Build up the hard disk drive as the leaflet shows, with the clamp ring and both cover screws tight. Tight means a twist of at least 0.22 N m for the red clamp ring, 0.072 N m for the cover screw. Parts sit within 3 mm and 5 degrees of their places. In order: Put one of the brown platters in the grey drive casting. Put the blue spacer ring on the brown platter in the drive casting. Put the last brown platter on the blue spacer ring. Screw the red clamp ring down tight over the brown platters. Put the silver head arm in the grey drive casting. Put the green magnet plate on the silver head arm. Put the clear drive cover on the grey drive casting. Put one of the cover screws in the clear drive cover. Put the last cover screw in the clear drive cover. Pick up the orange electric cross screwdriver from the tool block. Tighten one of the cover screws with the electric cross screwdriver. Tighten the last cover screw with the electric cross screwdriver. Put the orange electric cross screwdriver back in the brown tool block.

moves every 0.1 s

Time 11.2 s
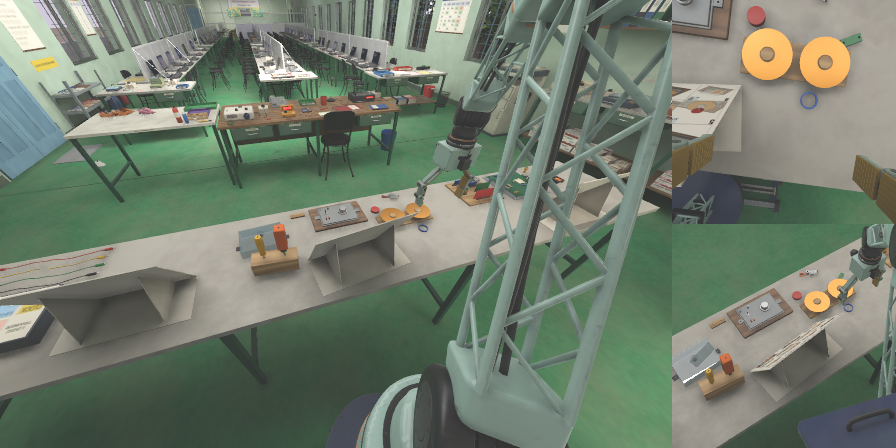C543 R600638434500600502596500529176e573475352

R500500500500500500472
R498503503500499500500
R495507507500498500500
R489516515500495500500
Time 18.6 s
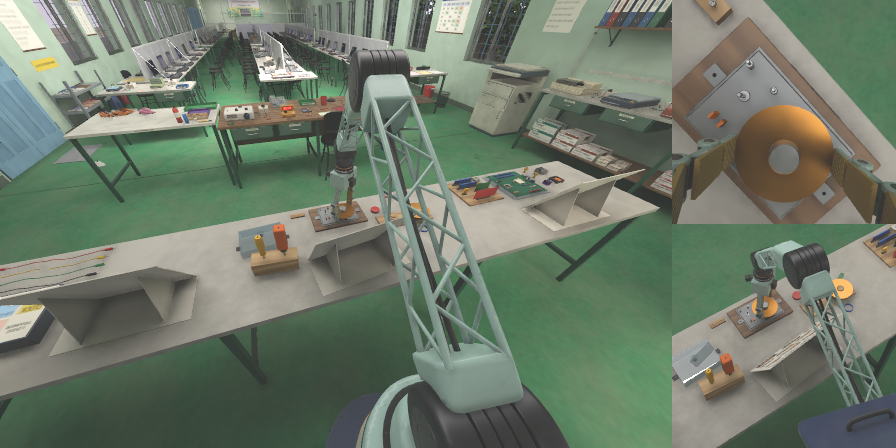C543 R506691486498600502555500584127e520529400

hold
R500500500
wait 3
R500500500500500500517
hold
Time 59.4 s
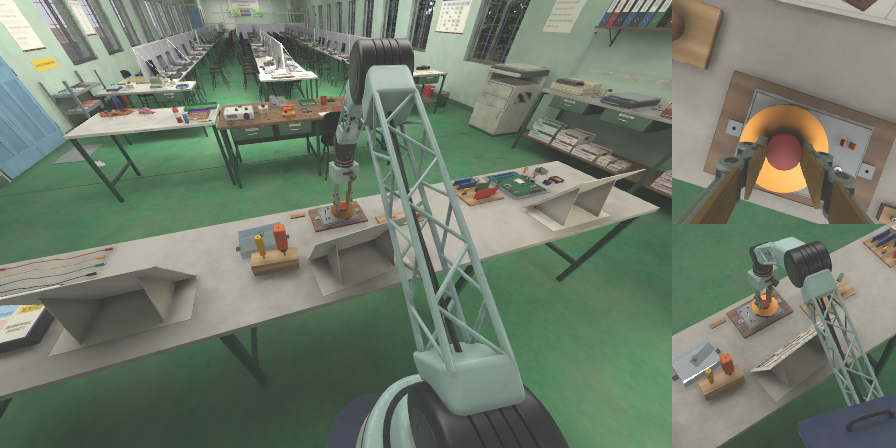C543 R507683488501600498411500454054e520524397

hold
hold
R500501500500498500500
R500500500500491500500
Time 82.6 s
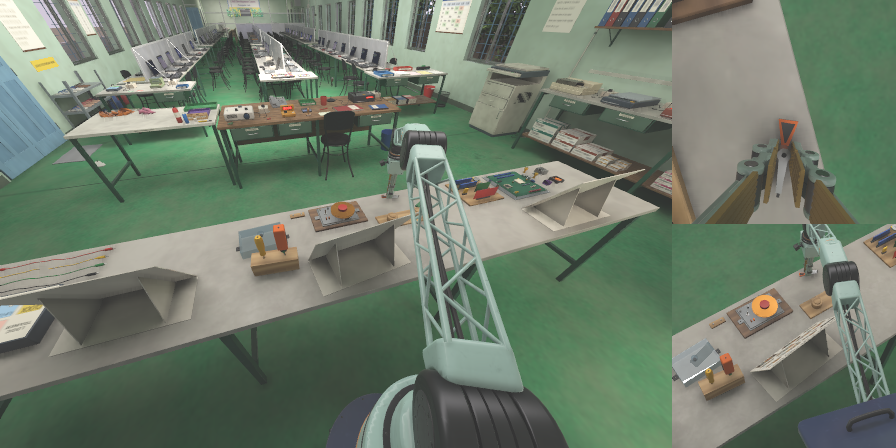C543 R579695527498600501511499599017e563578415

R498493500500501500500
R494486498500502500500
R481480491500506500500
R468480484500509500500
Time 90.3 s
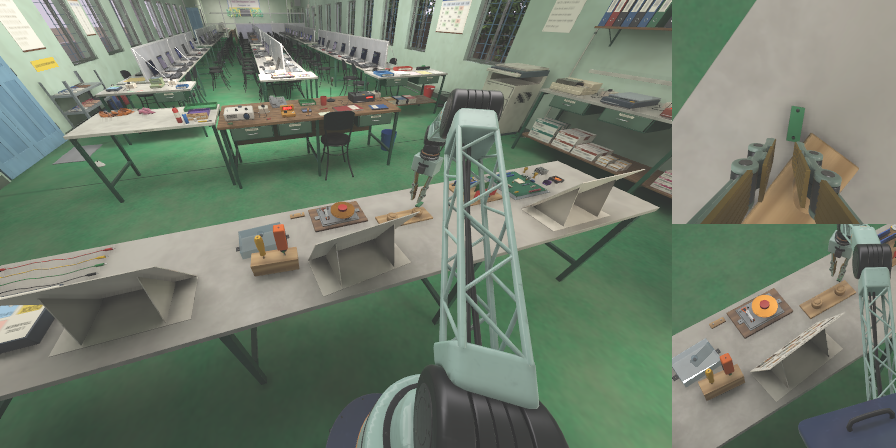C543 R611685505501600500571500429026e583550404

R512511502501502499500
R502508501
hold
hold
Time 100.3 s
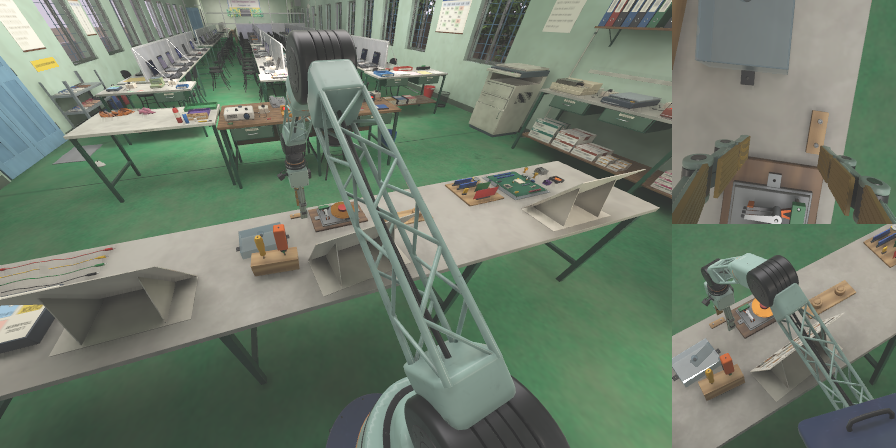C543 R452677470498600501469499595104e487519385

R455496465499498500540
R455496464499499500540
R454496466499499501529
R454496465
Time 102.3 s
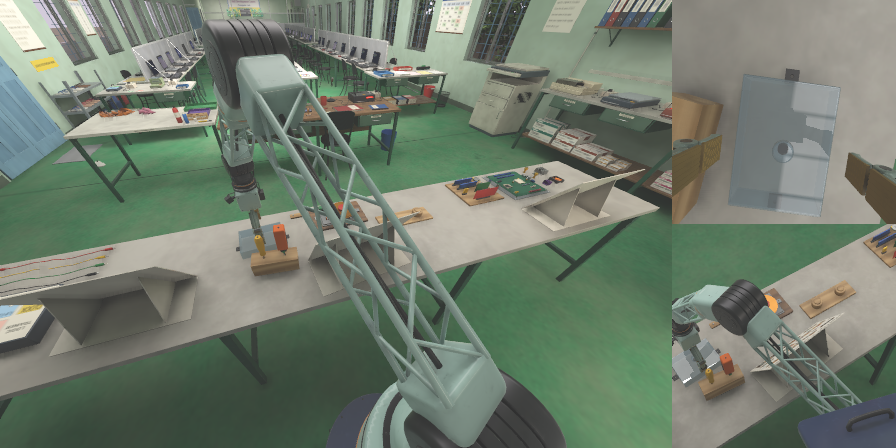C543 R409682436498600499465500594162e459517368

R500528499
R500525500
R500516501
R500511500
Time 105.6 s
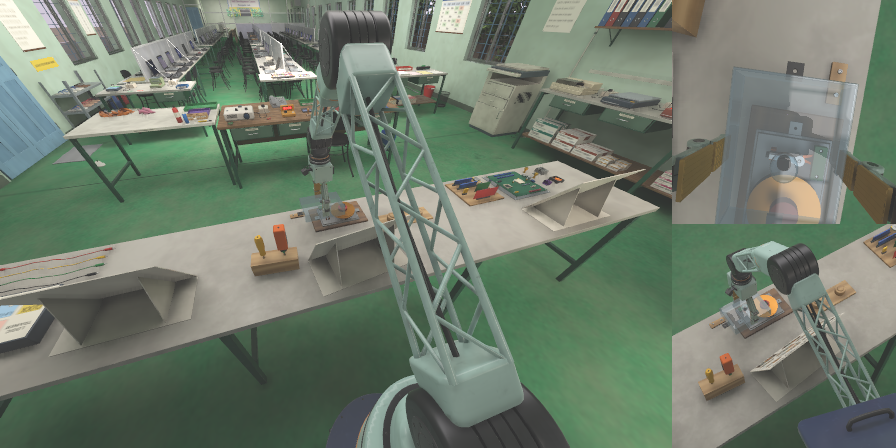C543 R482672475496600499469500595143e504514388

R546495525
R543501524501501499500
R534512519
R522519512
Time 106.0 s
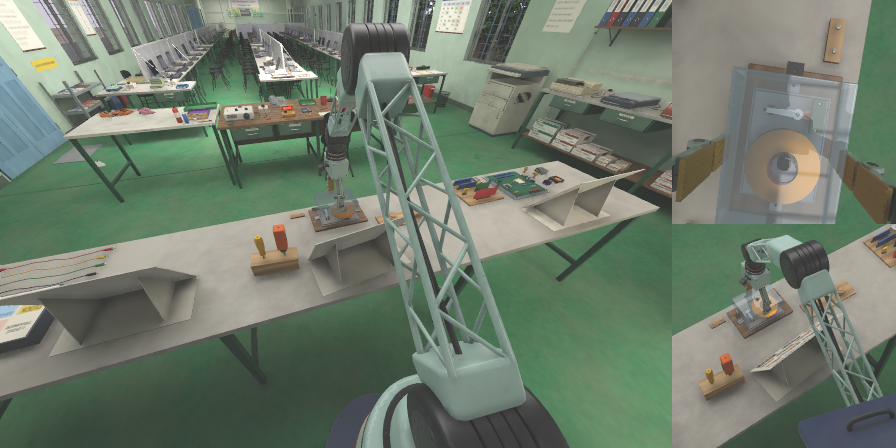C543 R498675483496600498470500595143e515518393

R509520506
R502514501
R499506499
hold
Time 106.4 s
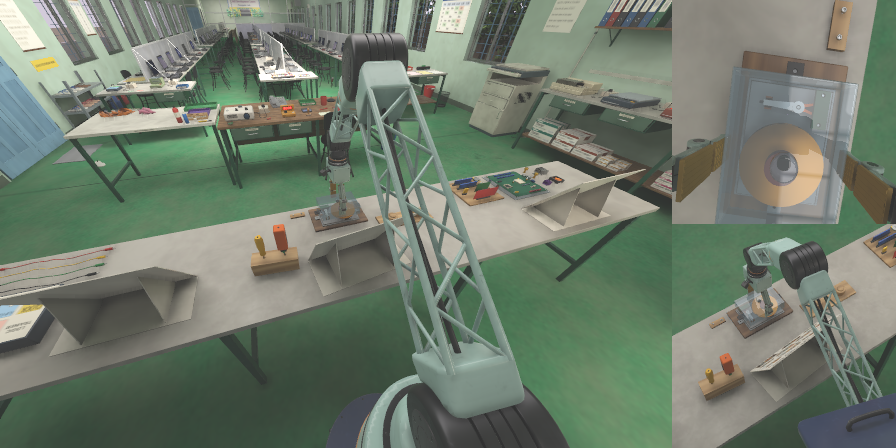C543 R500680484498600500470499595143e516522395

hold
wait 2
R500501500
R500502500500501500500
R500504500
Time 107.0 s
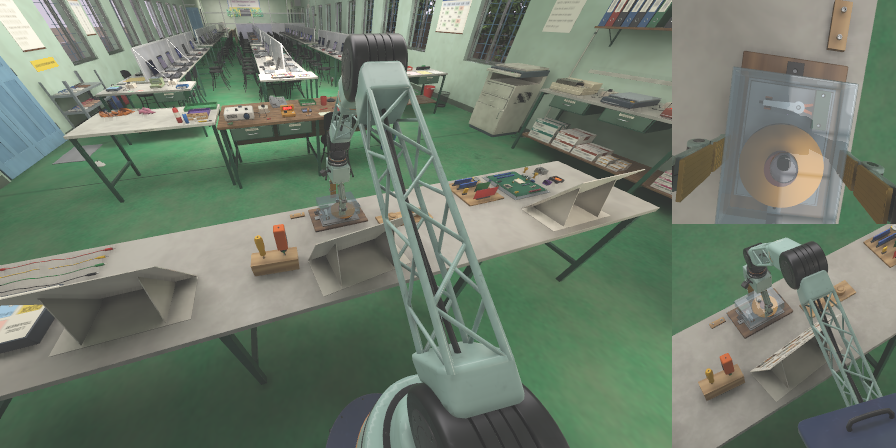C543 R500681484498600500470500595143e515522395

R501505500
R501505501
R501505501
R500504500
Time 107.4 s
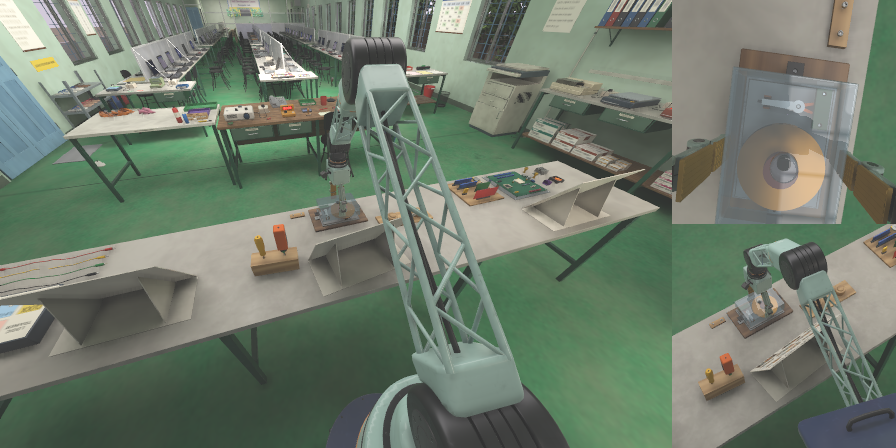C543 R500683484498600500471500596143e516523396

R500505500
R500504500
R501505500
R501505500
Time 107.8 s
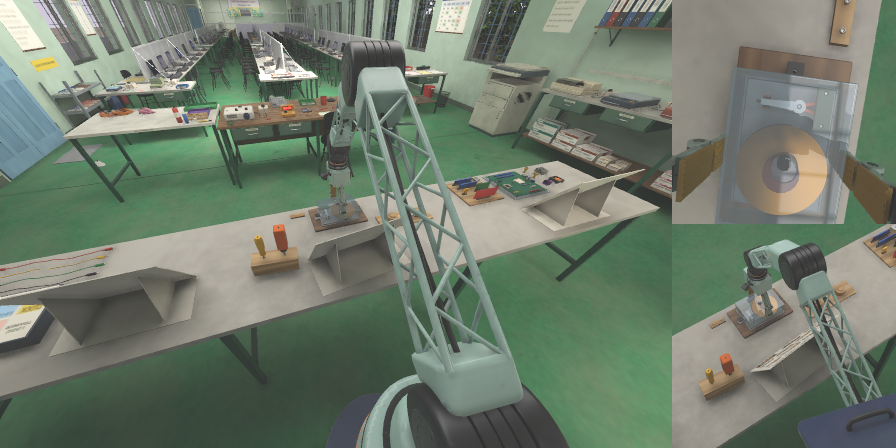C543 R500685484498600500471500596143e515525397

R500505500
R500504500
R500504499
R500505500
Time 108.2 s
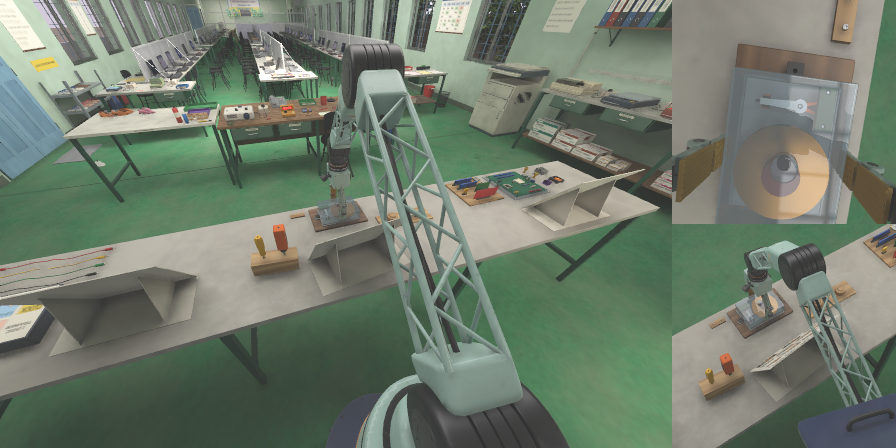C543 R500687484498600500471500596143e515526398

R500505500
R500504501
hold
hold
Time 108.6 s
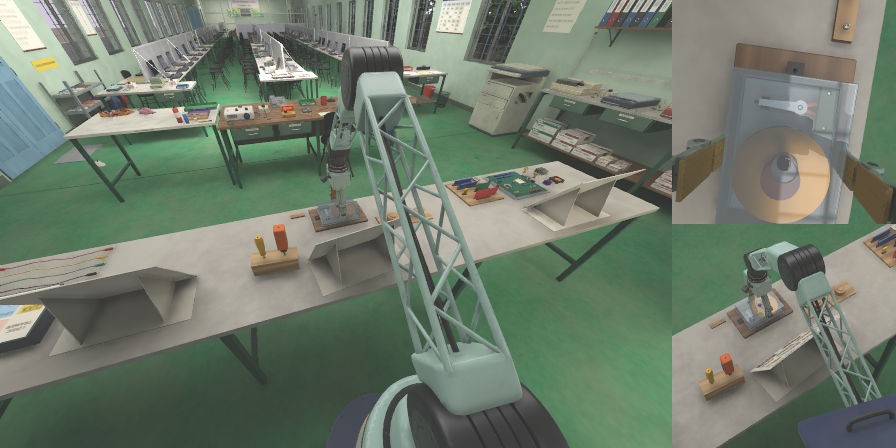C543 R500689484498600500471500596143e515527398

hold
R501500500
hold
hold
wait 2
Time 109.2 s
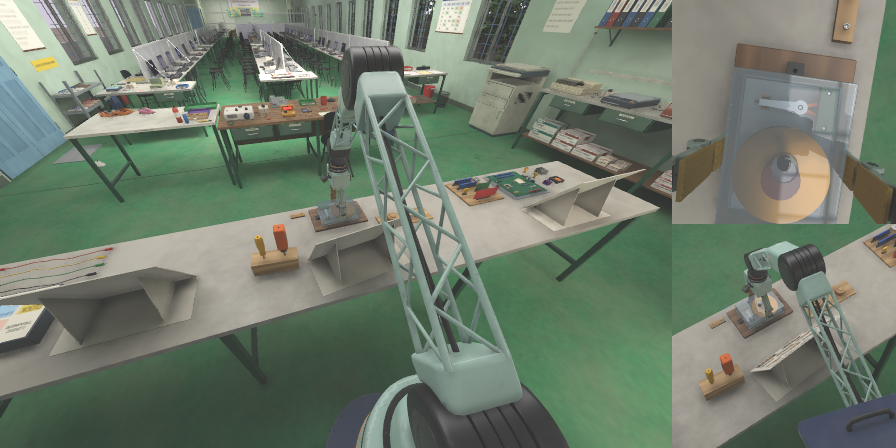C543 R500689484497600499471500596143e515527398

hold
R501500500500500500515
R501499500500500500513
hold
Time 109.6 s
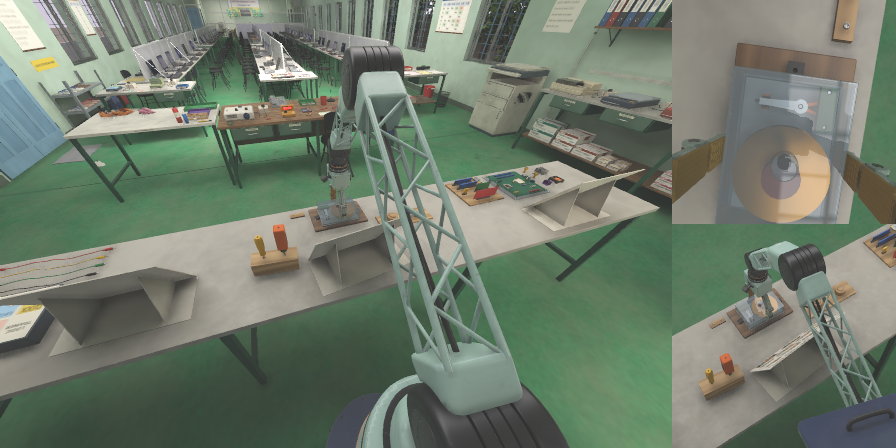C543 R500688484497600500471500596156e515527398

R500498500
R500493500
R499485500
R497478500
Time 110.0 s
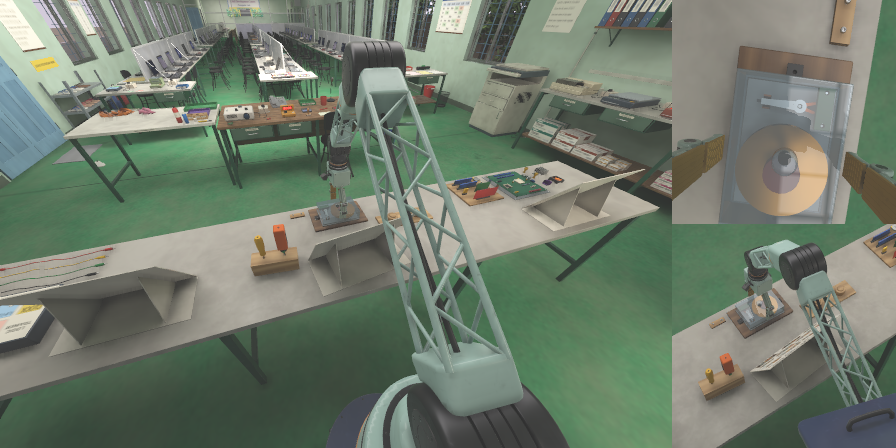C543 R500684484497600500471499596157e516525397

R491476500
R477480501
R461486501
R450495502
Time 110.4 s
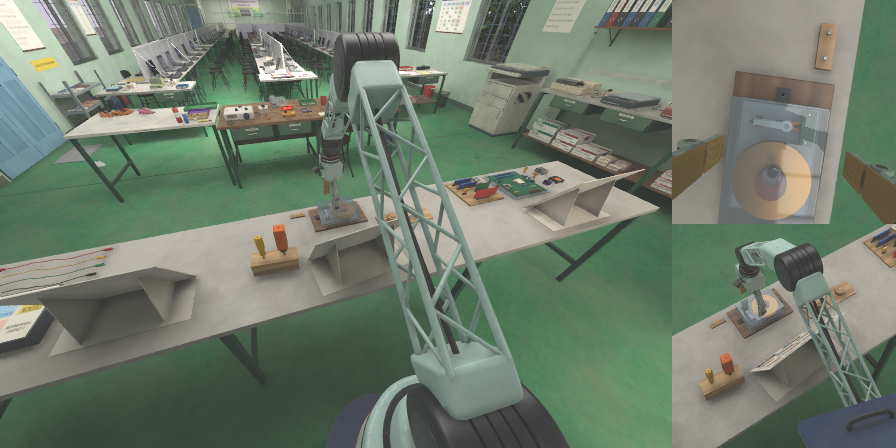C543 R489677485497600500471500596157e511521394

R448500502
R448503503
R448503502
R448503502
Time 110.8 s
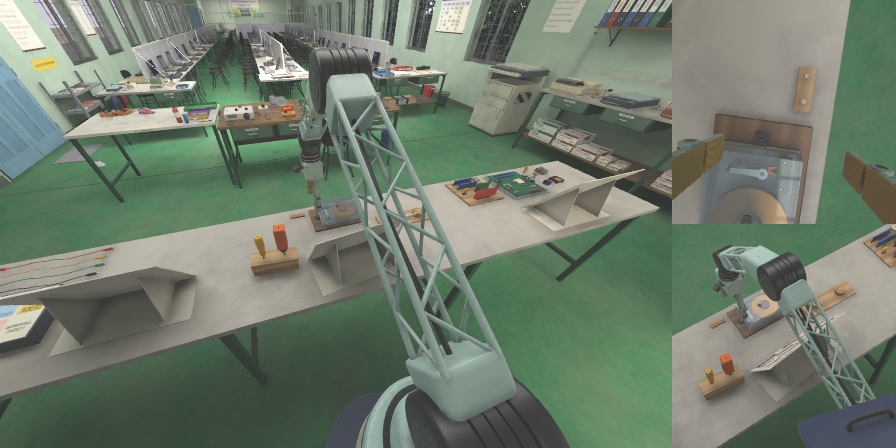C543 R467677486498600499471500596157e498527394

R451507501
R459512501
R470515500501500501500
R484515501
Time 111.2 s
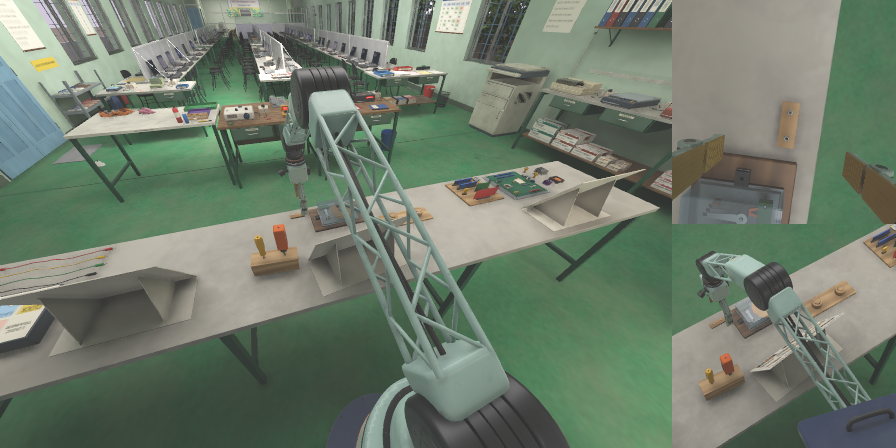C543 R451682486499600499471501596157e487535394

R495512500
R500506500
hold
hold
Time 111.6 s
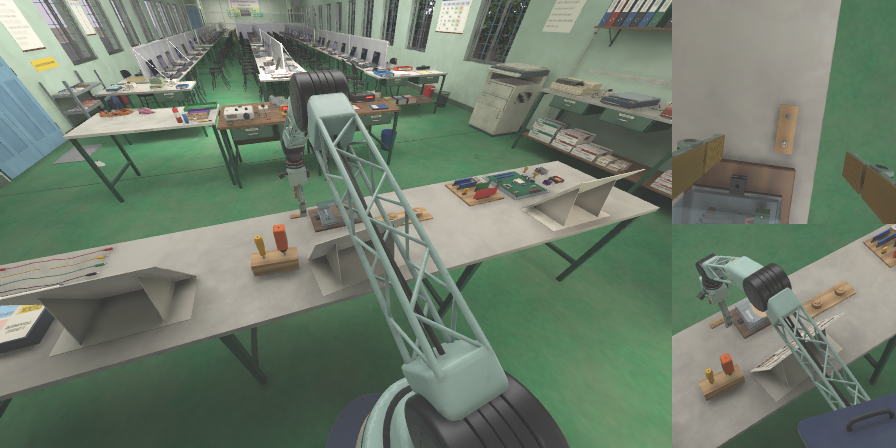C543 R451685487498600500471500596157e486537395

hold
R493503498500500500460
R485506496500500500460
R479513493500500500460
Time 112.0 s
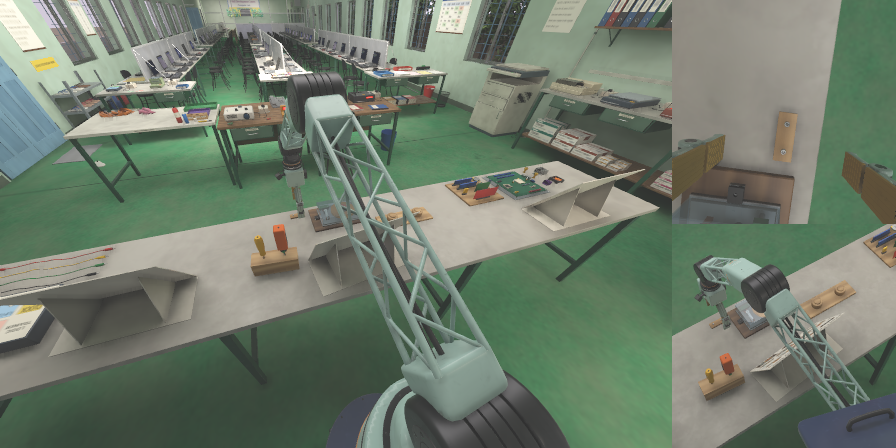C543 R447686485497600499471500596150e485538395

R479518493500500500460
R486518495500500500460
R494515498500500500460
R500508500501500501460
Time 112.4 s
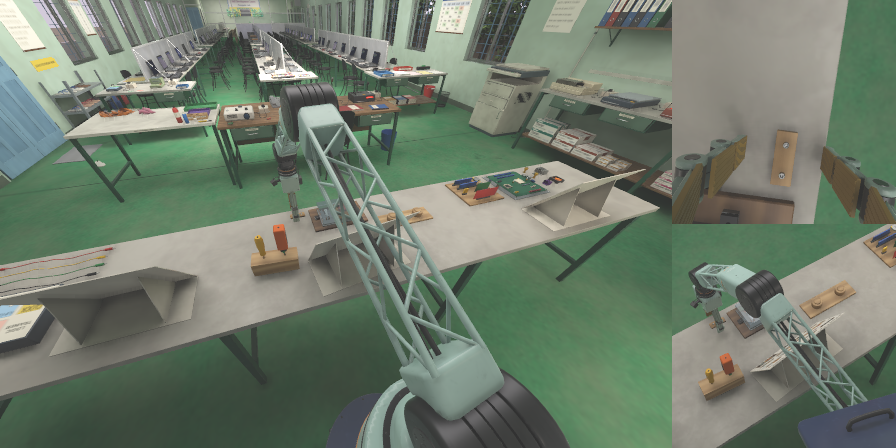C543 R442693484498600499471500596098e480543395

R500503501501500501460
R500499500500500501460
R500499500500500500460
R501500500500500500462
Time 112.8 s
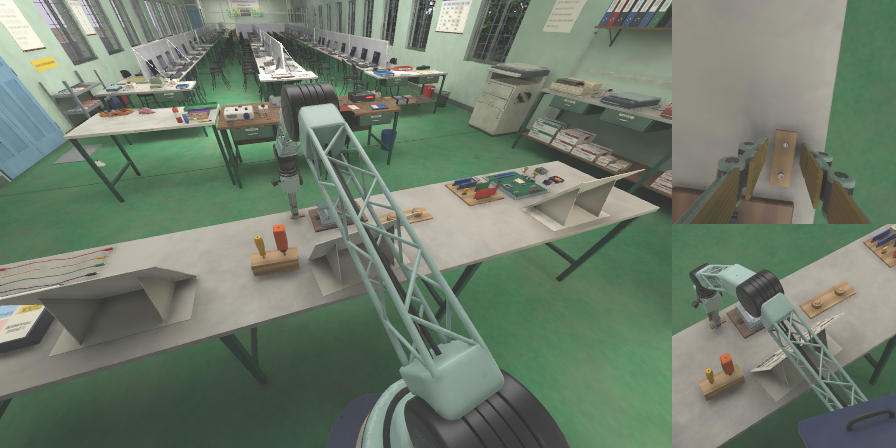C543 R442693484498600500471500596040e480543395

hold
hold
hold
hold
R500500500500500500476
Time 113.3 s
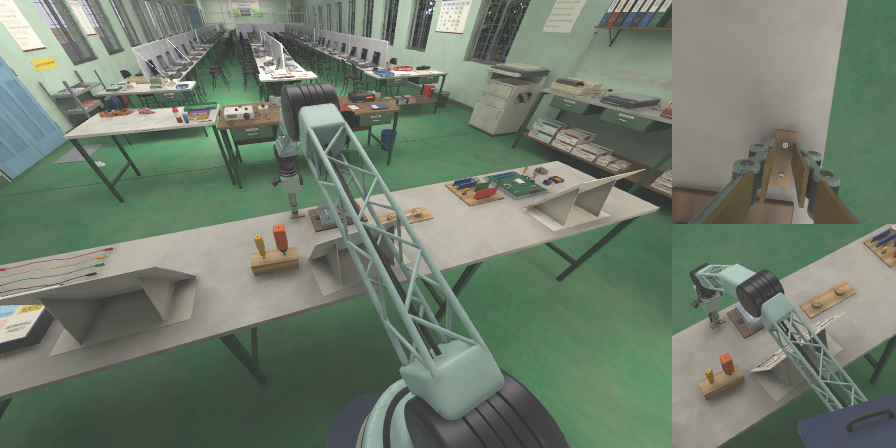C543 R442693484497600500471500596024e480543395

hold
hold
hold
R500495500
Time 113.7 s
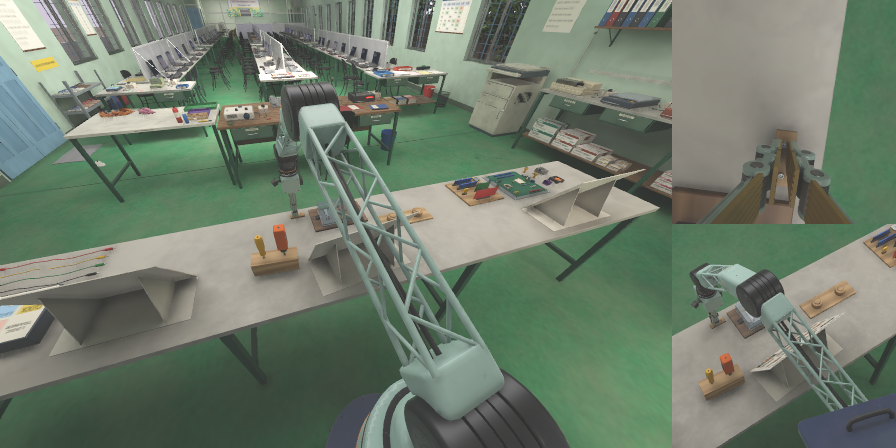C543 R442693484497600500471500596008e480543395

R500487500
R505474500
R514462502
R528460503
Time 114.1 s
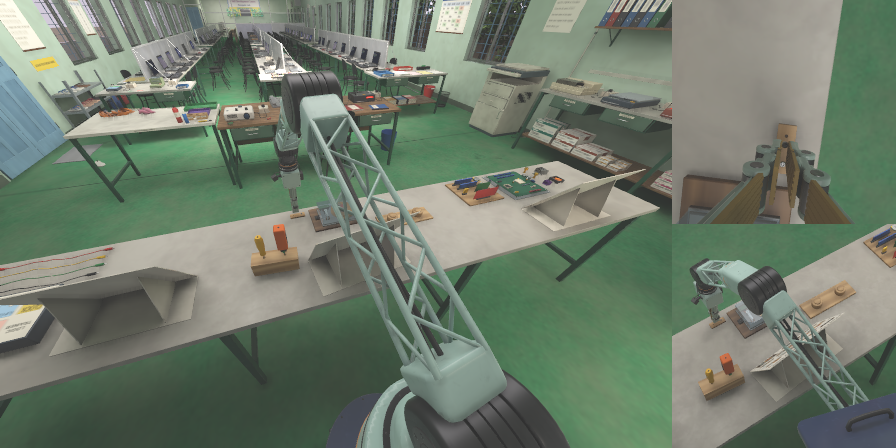C543 R445684484497600501471498596008e483536393

R543467504
R553480506
R556486506
R557489506
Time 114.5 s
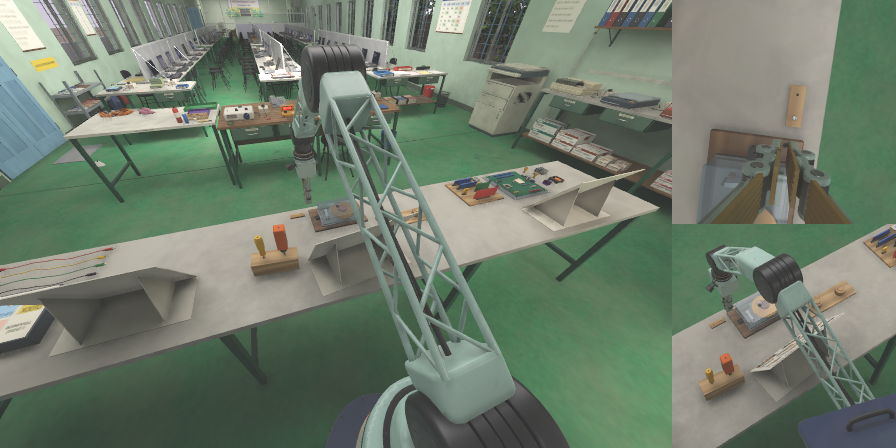C543 R464673486496600500471499596008e496525392

R558490506
R558489507
R559489507
R560488507
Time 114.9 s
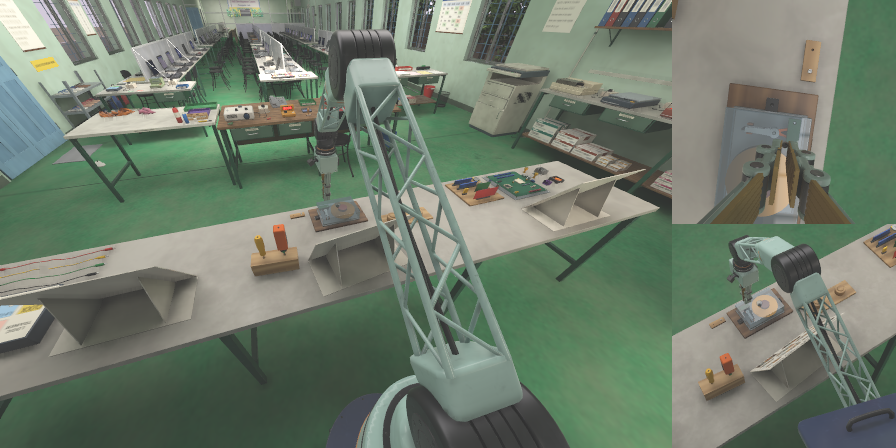C543 R489669488496600500471499596008e510520393

R560487507
R559489507
R558492508
R555499508
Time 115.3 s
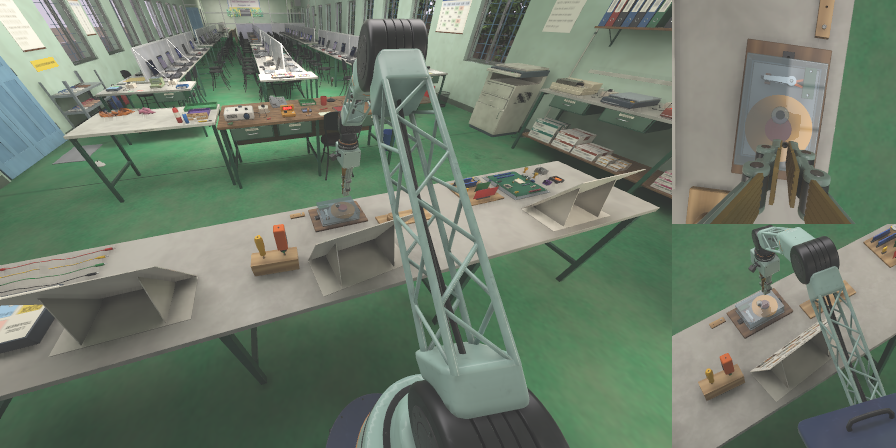C543 R514664491496600500471499596008e525516393

R550508507500499499500
R538523505
R523537503
R508544501
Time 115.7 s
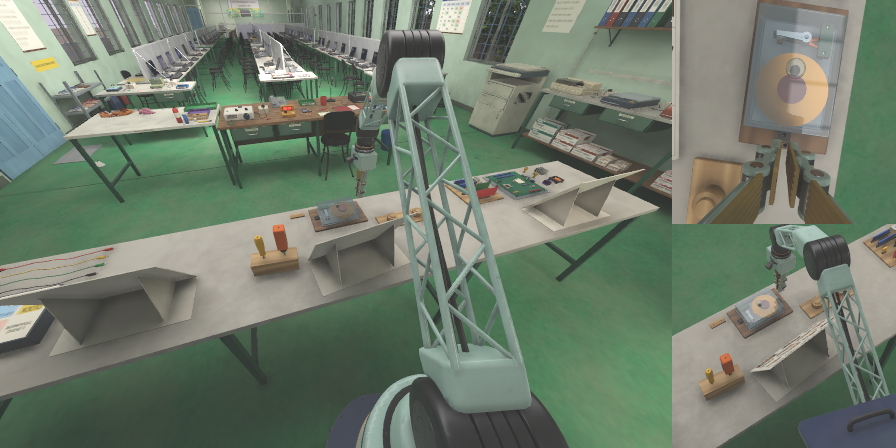C543 R530672493496600499470500595008e535522397

R501540500
R499529500
R499521500
R499512500
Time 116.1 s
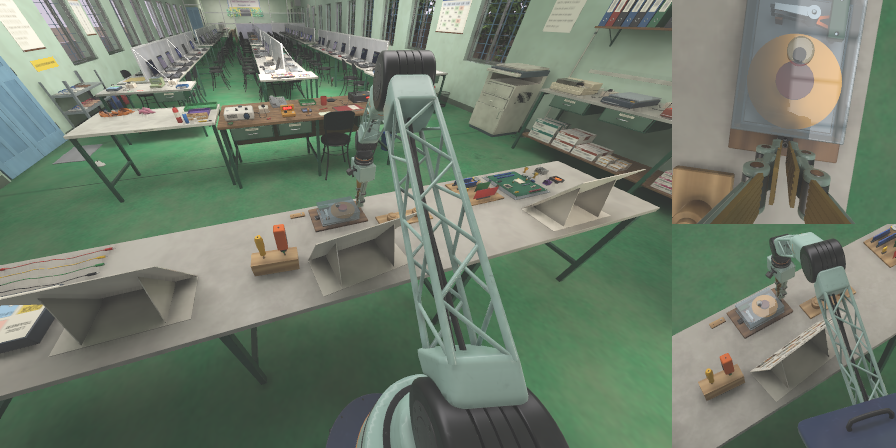C543 R530686493497600499470500595008e534529401

R499505500
hold
hold
hold
R500500500
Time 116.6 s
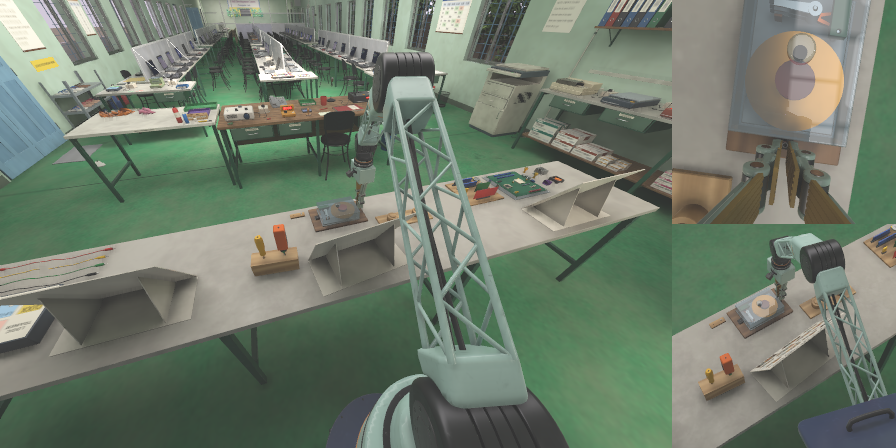C543 R530687493497600500470499595008e534530402

R500502500
R500504500
R500505500
R500506500
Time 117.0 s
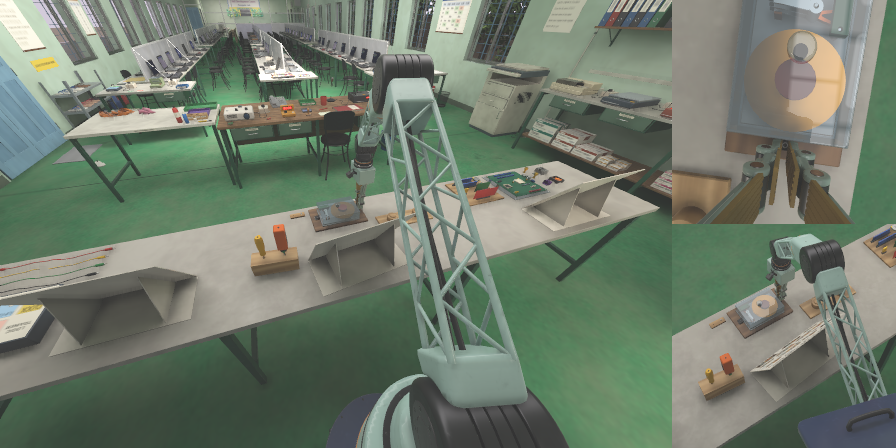C543 R530689493497600500470500595008e534531402

R500506500
R500505500
R500500500
hold
